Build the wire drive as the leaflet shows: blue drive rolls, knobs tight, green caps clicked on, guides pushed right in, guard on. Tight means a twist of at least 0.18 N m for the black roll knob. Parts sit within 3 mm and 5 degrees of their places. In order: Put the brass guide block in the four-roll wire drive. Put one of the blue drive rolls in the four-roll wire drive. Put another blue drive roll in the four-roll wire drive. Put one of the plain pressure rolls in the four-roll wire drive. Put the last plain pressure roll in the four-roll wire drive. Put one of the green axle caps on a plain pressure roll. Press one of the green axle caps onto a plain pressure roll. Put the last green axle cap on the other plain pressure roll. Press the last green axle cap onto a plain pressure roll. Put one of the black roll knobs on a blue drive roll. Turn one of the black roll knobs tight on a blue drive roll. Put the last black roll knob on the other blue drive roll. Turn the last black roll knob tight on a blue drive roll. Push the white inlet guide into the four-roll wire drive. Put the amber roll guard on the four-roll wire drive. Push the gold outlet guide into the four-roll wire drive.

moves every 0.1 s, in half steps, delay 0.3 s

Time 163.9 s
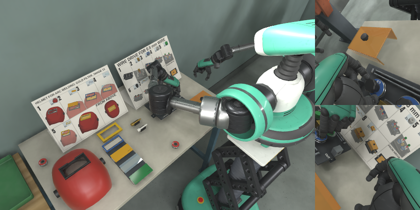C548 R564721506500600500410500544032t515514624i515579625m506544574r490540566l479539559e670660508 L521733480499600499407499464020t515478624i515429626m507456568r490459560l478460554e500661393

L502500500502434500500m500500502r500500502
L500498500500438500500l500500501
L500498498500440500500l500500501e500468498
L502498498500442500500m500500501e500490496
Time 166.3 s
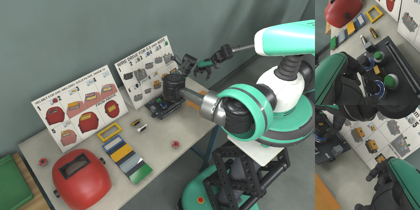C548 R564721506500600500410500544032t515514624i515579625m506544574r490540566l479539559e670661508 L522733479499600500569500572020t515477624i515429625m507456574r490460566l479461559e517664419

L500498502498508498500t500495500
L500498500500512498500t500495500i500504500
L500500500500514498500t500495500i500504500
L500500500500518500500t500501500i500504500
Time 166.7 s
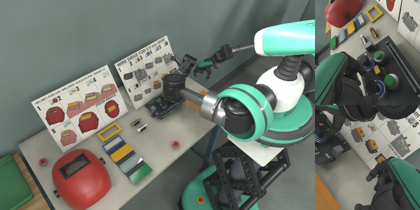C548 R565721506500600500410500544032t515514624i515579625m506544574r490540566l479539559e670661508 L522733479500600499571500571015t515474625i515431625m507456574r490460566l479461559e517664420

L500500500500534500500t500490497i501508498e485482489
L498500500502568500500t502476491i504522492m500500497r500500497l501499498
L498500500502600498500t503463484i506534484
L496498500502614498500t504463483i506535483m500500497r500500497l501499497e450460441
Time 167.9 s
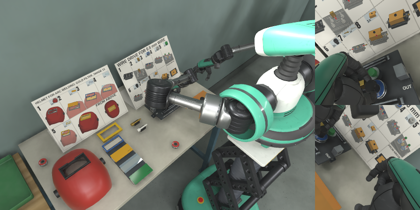C548 R565721506500600500410500544032t515514624i515579625m506544574r490540566l479539559e670661508 L522733479501600499576499435009t515470624i517436625m507456566r490460560l479460554e500650394

L496498504500546498500m500499498r500499498
L496498504502548498500e495484478
L496498504502548498500
L496498504502546500500t506462482r500498499l500499499
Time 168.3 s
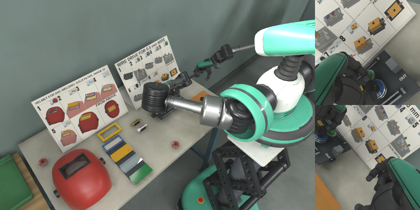C548 R565721506500600500410500544032t515514624i515579625m506544574r490540566l479539559e670660508 L522733479500600499550499413009t515471624i516436625m507456563r490459557l478459552e498649388

L498498504500546498500
L498500504500548498500e500492494
L500500504500548498500e500496496
L502500504502548498500e497508492
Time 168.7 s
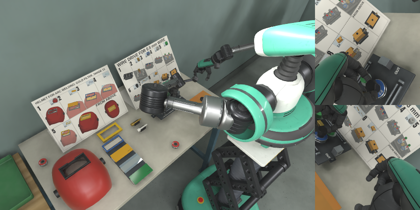C548 R564721506500600500410500544032t515514624i515579625m506544574r490540566l479539559e670661508 L521733479500600499519499402010t518471624i516436625m507455563r490457556l478458551e497645385

L504500504502544498500t496462482
L504498504502534498500
L502498504500524500500t493463482
L504498504500518500500t492464483
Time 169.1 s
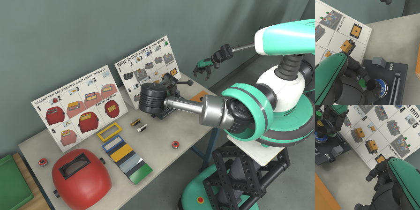C548 R564721506500600500410500544032t515514624i515579625m506544574r490540566l479539559e670661508 L521733480500600499485499401009t525470624i515436625m507455563r490457556l478458550e497646384

L504498504500516498500t491463483
L504498504500516498500
L504498502500518498500t489464483
L502500500500500500500i507534482
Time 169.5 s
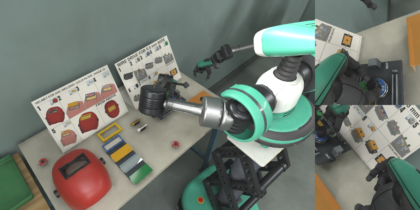C548 R564721506500600500410500544032t515514624i515579625m506544574r490540566l479539559e670661508 L521733480500600500470500405009t526469624i515436625m507455563r490457556l478458550e496647384

Lt487464482i507535482
hold
hold
L500500502t486464483
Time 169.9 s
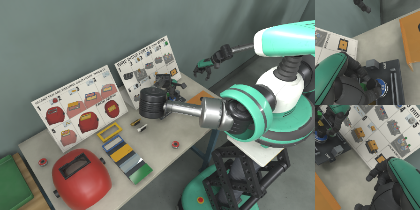C548 R564721506500600500410500544032t515514624i515579625m506544574r490540566l479539559e670661508 L520733480500600500466500406008t526469624i515436625m507455563r490457556l478458550e496648383

Lt491467485i506532484
L500498502t495485495i503516495
Lt499500500i500499500
L502496502t499501500
Lt499501500i500498500
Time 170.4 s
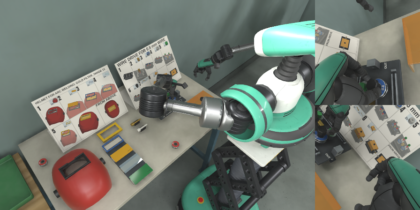C548 R565721506500600500410500544032t515514624i515579625m506544574r490540566l479539559e670661508 L520733480500600500466500406008t526469624i515436625m507455563r490457556l478458550e496648383

L500496500t499501500i500498500
L500494500t499502499i500496500
L491478493500494500500t494511500i500490501m500501505r500502504l501502504
L483458481500488500500t491516500i500485501m500501506l500501503
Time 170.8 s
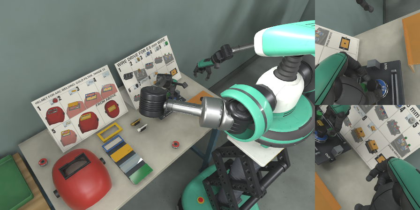C548 R564721506500600500410500544032t515514624i515579625m506544574r490540566l479539559e670661508 L521732480500600500466500406013t526473624i515434625m507455563r490457556l478458550e496648383

L457460455500472500500t492512500i500489500m500500506r500502507l501502505
L431482426500454500500t495506500i500496500m499500506r500501504l500501503e494492408
L412500408498440500500t497501500m499501505r500500504e499508390
L407506404498436500500m500501504r500500502l500500502e507518387
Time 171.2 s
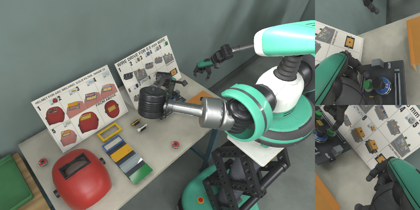C548 R565721506500600500410500544032t515514624i515579625m506544574r490540566l479539559e670661508 L517726476500600500475500403033t518486624i515419626m507456568r490459560l478460554e496645377

L408506406498436500500m500500502r500500502e513518395
L408506406498438500500r500500502e520516404
L408508406498438500500l500500502e524520412
L408508406498438502500r500501501e527516422
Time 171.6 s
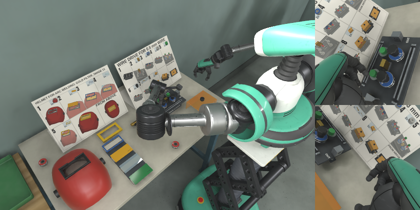C548 R564720506500600500410500544032t515514624i515579625m506544574r490540566l479539559e670660508 L498726457501600500518500402034t516487624i515420626m506457574r490459564l478461557e496647354

L418532413498444502500e521514447
L431558428498452500500l501500501e512514475
L455574453498468500500e502518498
L478570477e495514512
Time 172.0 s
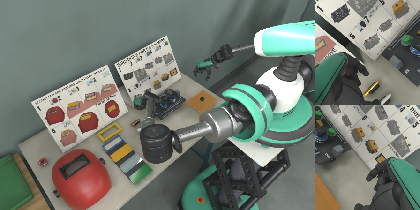C548 R565721506500600500410500544032t515514624i515579625m506544574r490540566l479539559e670661508 L480729439500600500557500418034t516487624i515420626m506456574r490460566l478461559e501651339

L496548494500496502500
hold
hold
hold
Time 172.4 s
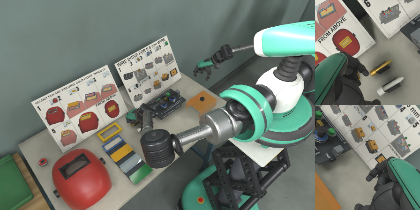C548 R564721506500600500410500544032t515514624i515579625m506544574r490540566l479539559e670661508 L474743432501600500568499427034t516487624i515420626m506456574r490460566l479461560e501653340

L498522498t499499500i500502499
L496546498t499493500i500507499
L498556500t500488500i500512500
L498546500t500489500i500511500
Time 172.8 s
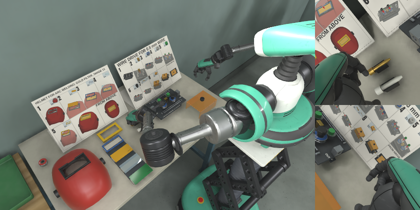C548 R565721506500600500410500544032t515514624i515579625m506544574r490540566l479539559e670661508 L474744432500600500568500427033t515487624i515420626m506456574r490460566l479461560e501654341

L500526500t500490500i500511500
Lt500490500i501512500
Lt500490500i500507500
L500496500t500497500i500505500
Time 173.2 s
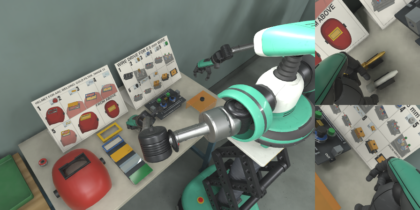C548 R564721506500600500410500544032t515514624i515579625m506544574r490540566l479539559e670661508 L474754432501600500568499427015t515475624i515433625m506456574r490460566l479461560e499656345

L500496500t500500499i500503499
L500496500t500496498i501507498m500500499r500499499l500500499
Lt501491497i502510496m500500497r500500497l500500497
L500498500t501489497i502511497
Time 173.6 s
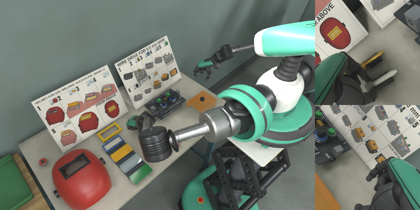C548 R564721506500600500410500544032t515514624i515579625m506544574r490540566l479539559e670661508 L474753432500600500568500427006t515470625i515440626m506456574r490460566l479461560e499656345

Lt501489497m500500497r500500497l501500497
Lm500500497r500500497
R502502494500502500500t500497500i500503500 L500494500m500500497l500500498
R504510468500514500500 L502472506i501510496m500500497r499500497l500500498
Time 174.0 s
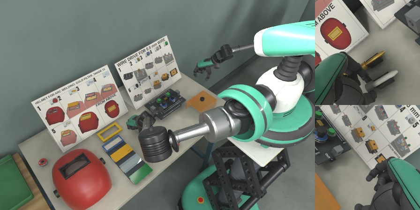C548 R564721506500600500410500544032t515514624i515579625m506544574r490540566l479539559e670661508 L474753432500600500568500427005t515469624i516442625m506456571r491460563l479461557e499656345

R506520435500526500500 L505450518
R504528406500538500500 L513446545m500500497r500499497l500499498
R503530394500542500500 L518458567
R500526406498538500500e432540497 L519472569500502500500m500500497r500499498l500499498e484490555
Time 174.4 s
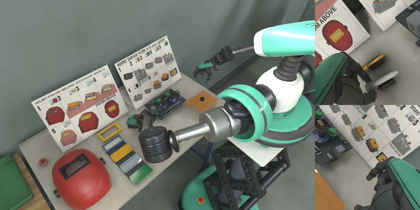C548 R565723500500600500414500552036t515512624i515582625m506544574r490540566l479539559e668663508 L474748434500600500568500427005t515469624i516442625m506456568r490460560l479460554e500655343

R499520432500528500500e439528494 L514482553
R500510464500516500500 L508490530m500499498r499499499l500499498
R501504486
hold
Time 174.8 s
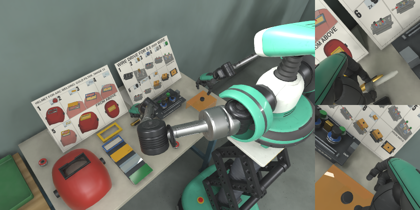C548 R565728482500600500430500572036t515511624i515582625m506544574r490540566l479539559e656671507 L477742446500600500568500427005t515469624i516442625m506456564r490459557l478459552e497653352

Lm500500499r500498499
L502500500
L504502500504498494500
L506502500509498489500
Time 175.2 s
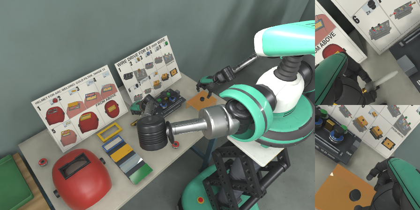C548 R566729480499600500432500574036t515511624i515582625m506544574r490540566l479539559e655672507 L478741447500600500568500427005t515469624i516442625m506455563r490458556l478458551e497653353

L508500501
L508500503
L509500507
L509500507
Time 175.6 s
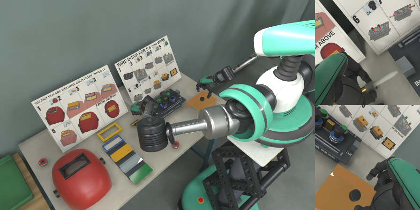C548 R565729480500600500432500573036t515511624i515582625m506544574r490540566l479539559e655672507 L479741447505600504569500427005t515469624i516442625m506455563r490457556l478458551e497653352

hold
hold
hold
L513498511500498500500
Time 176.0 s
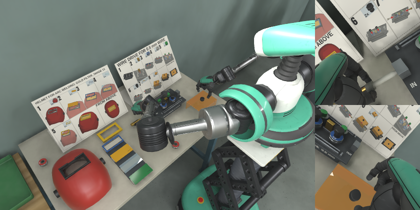C548 R565729480500600500432500573036t515511624i515582625m506544574r490540566l479539559e655672507 L481742449505600504568500427005t515469624i516442625m506455563r490457556l478458551e497653353

L526498524
L534498532
L534500532
L532500530
L530498528
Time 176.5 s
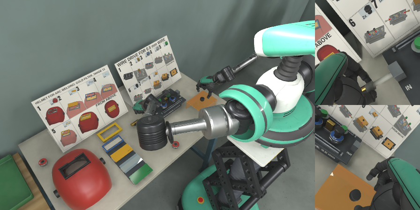C548 R565729480500600500432500573036t515511624i515582625m506544574r490540566l479539559e655672507 L484741452505600504569500428005t515469624i516442625m506455563r490457556l478458551e496654356

L519498519
L509498507
L504496502502500500500
Lt503490497
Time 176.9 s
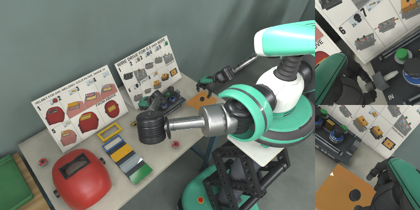C548 R565729480500600500432500573036t515511624i515582625m506544574r490540566l479539559e655672507 L490741457505600504569499428005t515469624i516442625m506455563r490457556l478458551e495655362

L502498502
R502502500t500503500i500497500 Lt502492498i501507498
R502512500t500509500i500492500 L502496502t501497499i501502499
R500524500t500512500i500488500 Lt500501500i500499500
